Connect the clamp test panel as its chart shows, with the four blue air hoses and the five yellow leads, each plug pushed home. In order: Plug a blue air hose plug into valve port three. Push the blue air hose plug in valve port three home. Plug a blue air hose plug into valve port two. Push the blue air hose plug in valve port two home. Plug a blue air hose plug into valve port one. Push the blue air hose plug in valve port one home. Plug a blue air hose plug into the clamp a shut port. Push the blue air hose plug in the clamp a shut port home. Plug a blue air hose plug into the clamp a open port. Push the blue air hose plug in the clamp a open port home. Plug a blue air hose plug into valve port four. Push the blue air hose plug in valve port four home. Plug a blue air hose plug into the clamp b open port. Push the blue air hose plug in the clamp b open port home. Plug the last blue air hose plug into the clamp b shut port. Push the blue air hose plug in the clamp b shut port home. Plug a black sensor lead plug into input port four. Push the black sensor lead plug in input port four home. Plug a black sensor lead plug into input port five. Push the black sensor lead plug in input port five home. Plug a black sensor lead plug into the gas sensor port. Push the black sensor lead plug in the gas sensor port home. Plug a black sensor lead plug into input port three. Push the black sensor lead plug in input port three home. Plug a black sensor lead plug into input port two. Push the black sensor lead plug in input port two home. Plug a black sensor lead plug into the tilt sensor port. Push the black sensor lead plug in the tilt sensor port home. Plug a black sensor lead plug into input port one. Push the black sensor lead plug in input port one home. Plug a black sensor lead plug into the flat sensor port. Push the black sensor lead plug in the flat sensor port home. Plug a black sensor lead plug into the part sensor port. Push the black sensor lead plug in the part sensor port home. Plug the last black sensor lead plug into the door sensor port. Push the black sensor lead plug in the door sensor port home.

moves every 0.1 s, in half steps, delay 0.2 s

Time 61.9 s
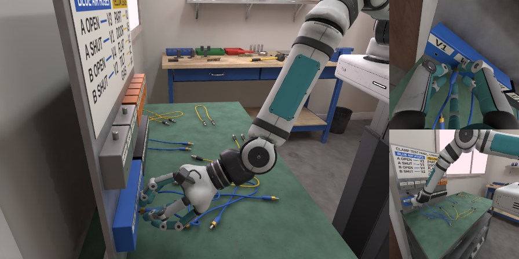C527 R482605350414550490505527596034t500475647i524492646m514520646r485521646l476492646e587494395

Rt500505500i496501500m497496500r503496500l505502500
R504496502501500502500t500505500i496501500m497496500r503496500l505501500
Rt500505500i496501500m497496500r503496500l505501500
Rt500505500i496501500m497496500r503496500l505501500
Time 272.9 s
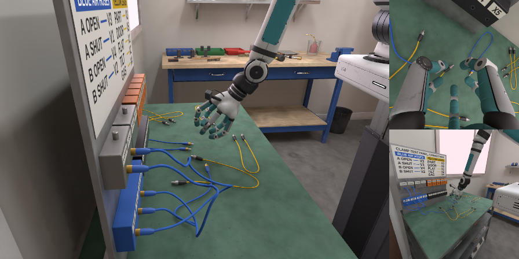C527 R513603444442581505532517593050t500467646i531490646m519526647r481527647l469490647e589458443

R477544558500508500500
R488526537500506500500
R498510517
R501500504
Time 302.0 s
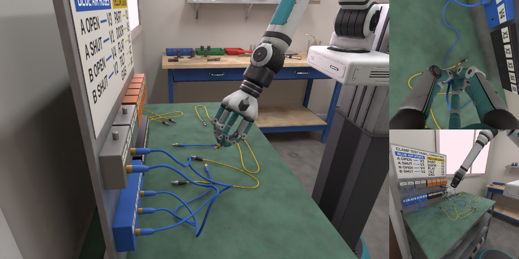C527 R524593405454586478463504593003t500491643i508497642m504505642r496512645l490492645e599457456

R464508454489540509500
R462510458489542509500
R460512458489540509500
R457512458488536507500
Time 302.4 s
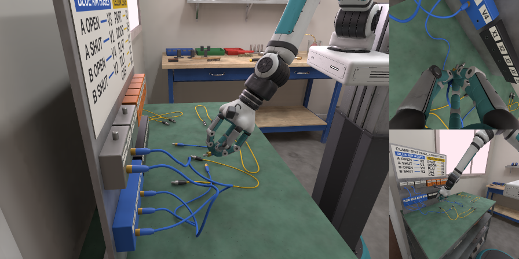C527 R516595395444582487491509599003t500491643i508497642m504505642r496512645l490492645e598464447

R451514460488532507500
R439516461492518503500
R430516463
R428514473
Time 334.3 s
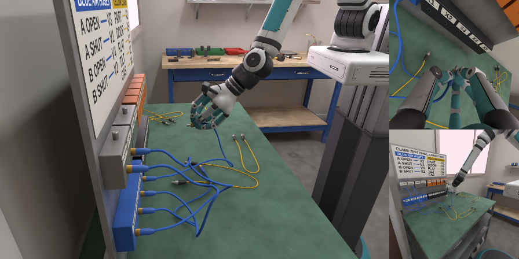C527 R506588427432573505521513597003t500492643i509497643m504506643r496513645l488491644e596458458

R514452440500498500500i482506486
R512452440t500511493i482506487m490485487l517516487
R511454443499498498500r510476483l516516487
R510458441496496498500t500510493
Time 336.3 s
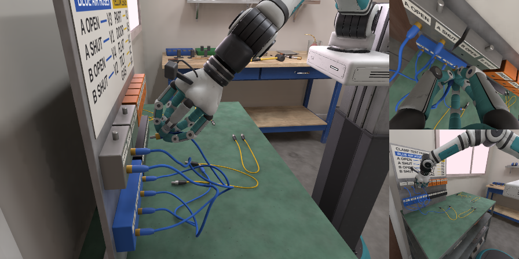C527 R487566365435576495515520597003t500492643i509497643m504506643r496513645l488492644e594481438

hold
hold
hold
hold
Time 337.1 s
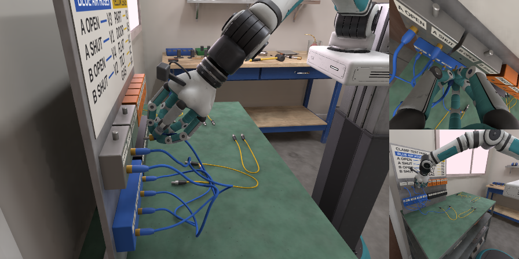C527 R485566364434575495515520597003t500492643i509497643m504506643r496513646l488492645e593484438

Rr509475482
hold
hold
R492494499498500504500
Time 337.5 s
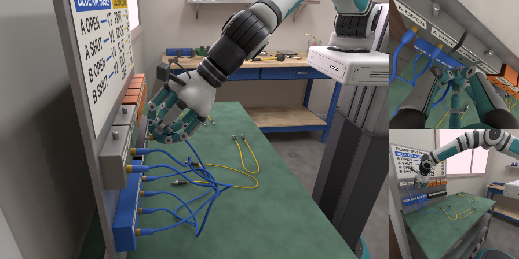C527 R485566364434575494515520597003t500492643i509497643m504506643r496513646l488492645e593484438

R482494499499500508500
R482496499
R487498500500500503500
R493496501500500503500
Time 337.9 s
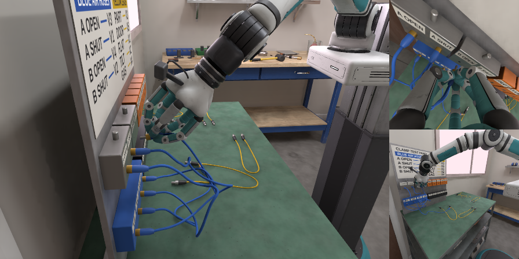C527 R483565364432573494515521597003t500492643i509497643m504506643r496513646l488492645e592485437

R497498502
hold
R500496503
R498496501
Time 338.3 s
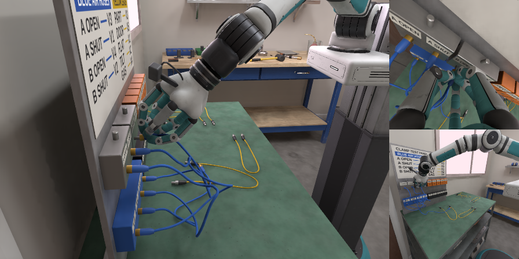C527 R480566363431572494515521597003t500492643i509497643m504506643r496513646l488492645e591488437

Rt500511493i480506486m489484486r510473480l517519486
Rt500514490i477507482m487482482r512471476l520520482
Rt500516488i475508479m486479479r514469473l522521479
Rt500517488i474508478m485478478r515468472l524521478
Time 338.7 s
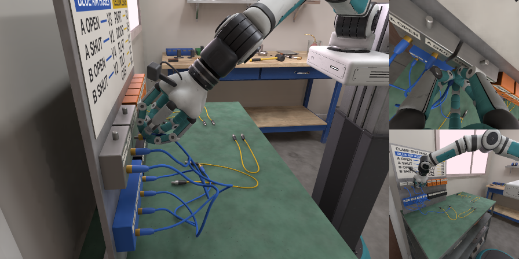C527 R480565364431572495515521597003t500492643i509497643m504506643r496513646l488492645e591488437

Rt500516488l523521478
Rr514468472
R500496500l523521479
R498496501m485479479
R498496501
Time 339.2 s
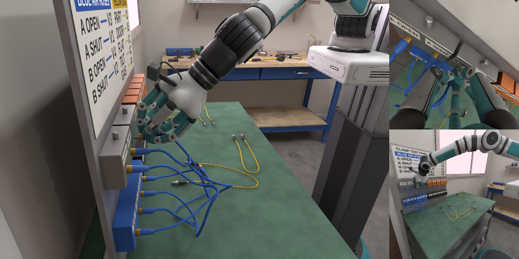C527 R480565364431572495515521597002t500493642i509498643m504506643r496513645l488492644e591489437

R498496501
R498494501
R497494500500500503500l522522479
R496494501498500507500
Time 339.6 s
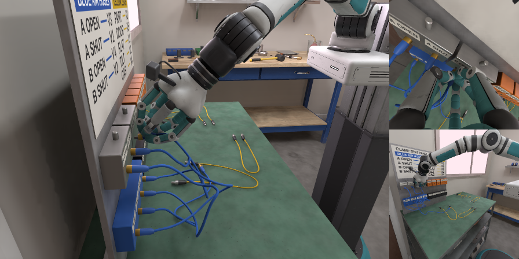C527 R479565363431572495515521597002t500494642i509498643m503506643r496513645l488492644e591489437

R497496502497500515500
R497496502497500522500
R498498501498500527500
R498498501497498528500
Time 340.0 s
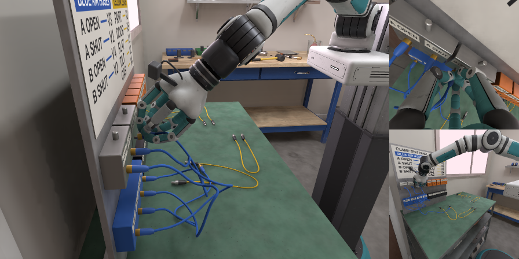C527 R479565363428569494514523596002t500494642i509498643m503506643r496513645l488492644e592488437

R497498502497498528500
R498498501497500525500
R498494501496500518500
hold
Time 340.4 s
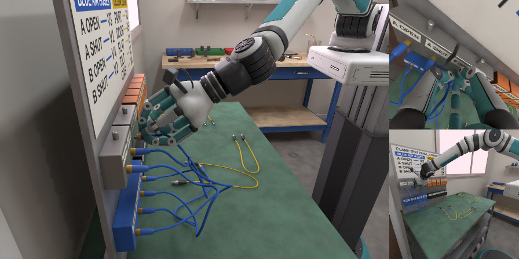C527 R479565363416554493509527596002t500494642i509498643m503506642r496513645l488493644e594486436

hold
hold
Rt500508495i486504491m492488491r509482488l513509492
R497488502t500499500i499500500m500499500r500499500l501500500
R497486502i501500500m500501500r499500500l499500500
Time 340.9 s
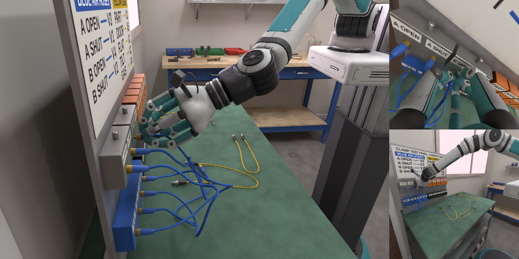C527 R479566363413548492507528596002t500494642i509498643m503506642r496513645l488493644e594486435

R497488502t500501499i499500499m500500499r501499499l501501499
R500492503t500500499i499500499m501501500r500499499l500501499
Rt500493502i505498501m506506502r497501500l495500501
Rt500487503i509496502m509510503r494504500l490500501
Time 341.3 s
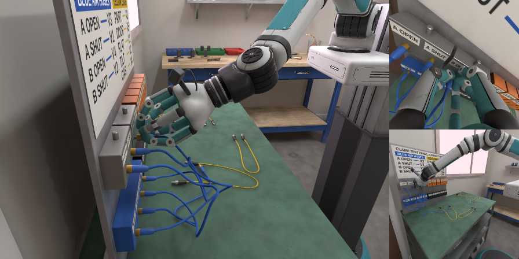C527 R478564363412547492507529596006t500492643i512497644m503507643r494516647l486492645e594486435

Rt500485503i512495502m510512503r492506500l488499501
Rt500489502m508510502r493505500
Rt500493501
Rl498500501
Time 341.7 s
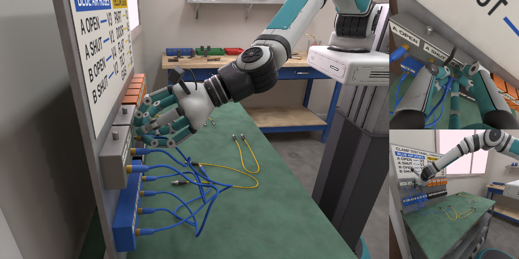C527 R478564363412547492507529596019t500483645i517495645m509513645r490517647l481492646e594486435

Rt500498500i502499500r499501500
R507500502502498499500t500497500i505498500m502503500r498502500l499500500
R511504501502496496500l499500500
R508510501502496496500i503499500
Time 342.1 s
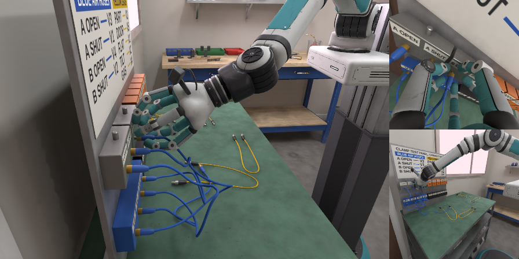C527 R479564363412547492507529596037t500474646i524492646m515521646r485521647l473491647e594486435

R502516503502496496500t500502500i499501500m499499500r501498500l501501500
R501516504t500505500i496501500m498497500r503496500l504502500
R502508503500500500500
Rt500505500i496501500m498497500r503496500l505501500
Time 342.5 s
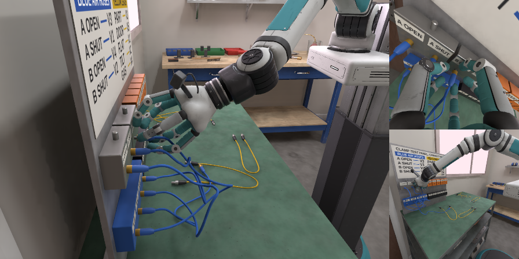C527 R480567363414550491505527596041t500471646i528491646m517523646r483523647l473491646e594486436

Rt500505500i496501500m498497500r503496500l505501500
Rt500505500i496502500m498497500r503496500l505501500
Rt500505500i496502500m498497500r503496500l505502500
Rt500505500i496502500m498497500r503496500l505502500
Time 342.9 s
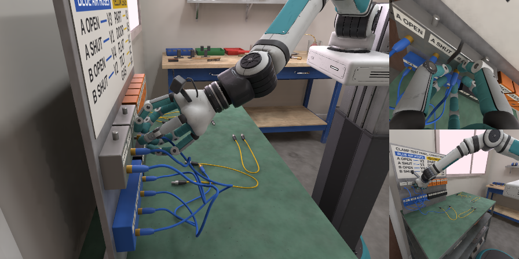C527 R480568363414550491505527596030t500478646i523492646m514520646r487518647l478493647e594486435

Rt500505500i496501500m498497500r503496500l505502500
Rt500505500i495501500m498497500r504495500l505502500
Rt500505500i495501500m498496500r504495500l505502500
Rt500505500i495501500m498496500r501499499l505502500
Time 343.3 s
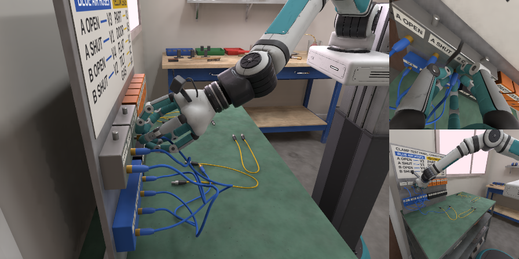C527 R480568363414550491505527596020t500484647i519494646m512517646r490514647l483495647e594486435

Rt500503500i495502500m497496500l506502499
Rt500500499i500500499m497496500l501500499
Rt500499499i500500499m497496500
R498498504t500506497i492502496m496495497r505493496l509502495
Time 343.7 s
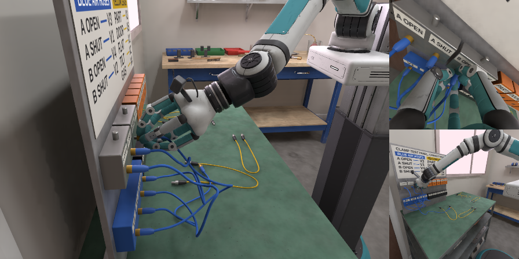C527 R480568363414550491505527596013t500488647i515495647m510513646r491513648l487496648e594486435

R495498504t500517491i478507487m488485487r513482487l523507485
R494498505t500525484i467511476m482476476r520473475l534511473
R491500505t500527481i465511471m480472472r521470471l537511469
R488504507t500525481
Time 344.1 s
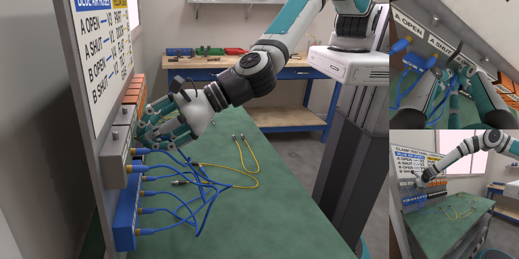C527 R479568363414550491505527596009t500489646i513496646m508511646r492512646l488497647e594487435

R485506507i467510472l535510470
R482506506m481472472
R481508508i466510471r521471471
R478508507
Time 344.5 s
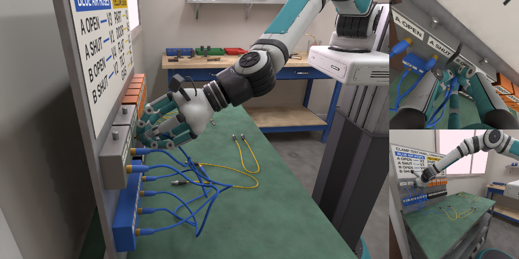C527 R479567363414549490505527596007t500491645i512497646m507511645r492511646l489498646e593488435

R478510507
R478512507
hold
hold
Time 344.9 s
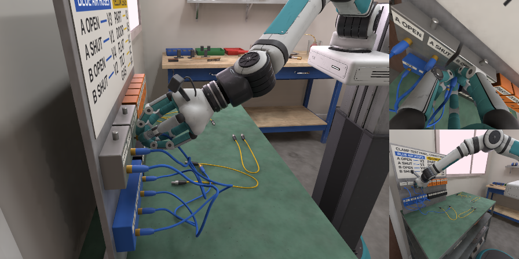C527 R479567363414549490504527596007t500491645i512497645m507511645r492511646l489498646e593489435

R477514510
R476516511
R474518513
R476520511
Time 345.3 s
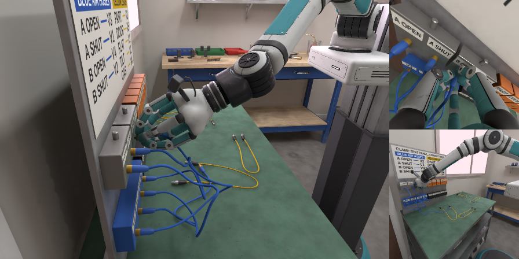C527 R478567363413549490504527596007t500491645i512497646m507511645r492511646l489498646e593489435

R479518509
R478516507
R479512509
R479510512
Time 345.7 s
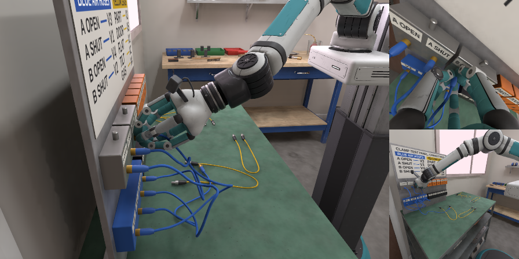C527 R477568363413548490504527596007t500491645i512497645m507511645r492511646l489498646e592490435

R478512514
R478514517
R478514514
R479514512
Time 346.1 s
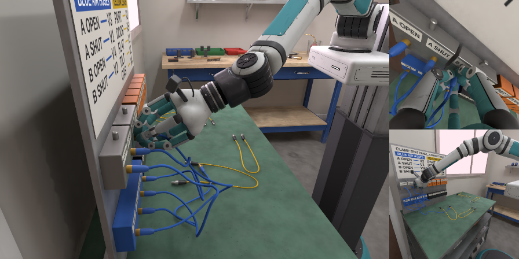C527 R477568363413549490504527596007t500491645i512497645m507511645r492511646l489498646e592490435

hold
hold
R483510511
R487506510
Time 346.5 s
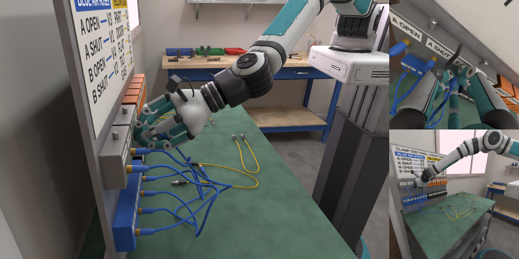C527 R477568363413549490504527596007t500491645i512497645m507511645r492511646l489498646e592490435

R492502506
R494498505
R495498507
R495498507t500519487i473508480m485478481r517477480l528508479
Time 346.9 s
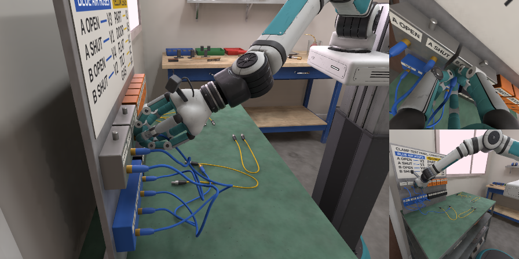C527 R477567363413549490505527596007t500491645i512497646m507511645r492511646l489498646e593489435

Rt500507496i490503494m494492494r506491494l511503494
Rt500499500i501500500m499500500r500500501l500500501
Rm500501500r499500500l499500500
Rt500499499r500500499
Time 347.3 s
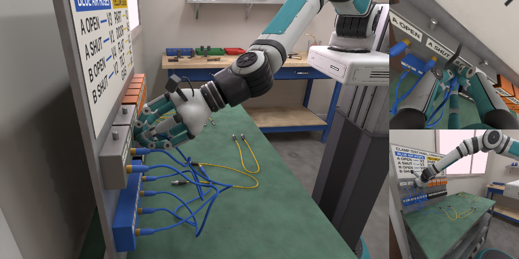C527 R478567363414549490505527596008t500491646i512497646m507511645r492511646l489497647e593488435

Ri501500500m501500500r500500499l500500499
Rt500498500i503499500m502502500r499502499l499499499
Rt500492500i508497500m506506500r497505499l493497498
Rt500489500i511496501m507507500r496506499l492497498
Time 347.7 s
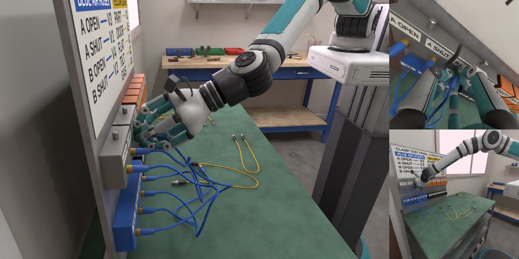C527 R477568363414550491505527596013t500488645i513497645m507513646r490513647l486497647e593488435

Rt500491500i512496502m504505500r498504500l493497499
R502496503t500497501i512496504m502501501l497499501
R514492505t500497501i516494504m502502501r498503501l497498501
R522490506t500495501i519493505m503504501r497504501l495498501
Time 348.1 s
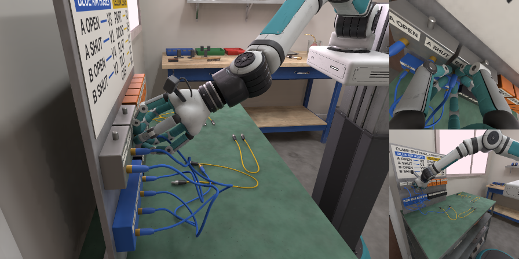C527 R477568363414550491505527596029t500478646i517495643m513519646r487518646l479494645e593488435

R518490504i517494503m502503500
Ri512496501
Ri505499501
Ri502500501
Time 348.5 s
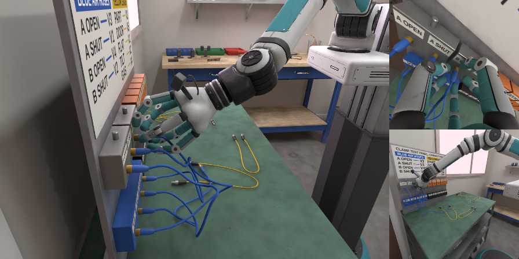C527 R480567363414550491505527596037t500474647i533489647m516521646r484522647l475492646e594485436

R504494502t500497500i503499501m502503500r499502500l498499500
R518484504t500494500i506498501m504505500r497505500l495498500
R538472506
R564468521499504498500i499500500l496499500
R582468537499510498500i494502499
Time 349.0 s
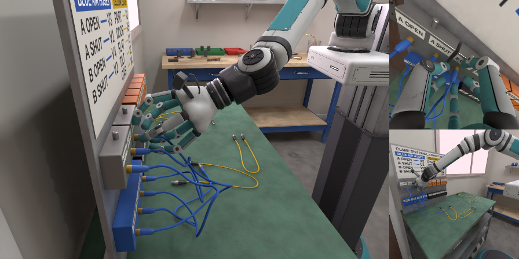C527 R481566363414550491505527596042t500471647i536488647m517523646r483524647l473491647e595484436

R584476556498518494500i493502499
R578486571497528492500
R569498578495534491500
R560508577497536490500
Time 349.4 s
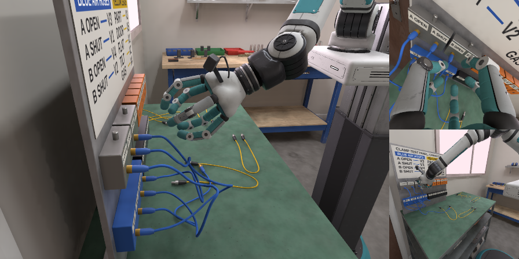C527 R497560370414551496512528595050t500467647i534489647m519526646r481527647l469490647e603469439

R551520575497536490500
R543532568495538491500
R535542561495538491500
R529550556497536490500
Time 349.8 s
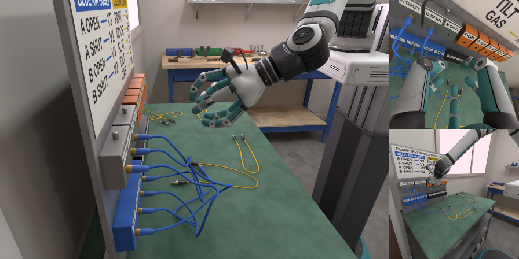C527 R510562387419557515537530588050t500467647i532489647m519526646r481527647l469490647e608461442

R521556552497536490500
R516562546495536491500
R514566540495536491500
R513570536495536491500
